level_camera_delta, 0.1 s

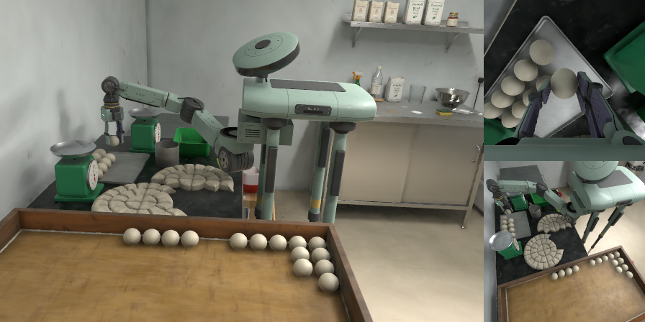R -542 621 1778, 1 100 -1, 71 0 70, 44. Base. Camera 717, 2 36 93, 100 -6 0

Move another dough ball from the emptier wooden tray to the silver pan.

R497533501501500501499 B500500500
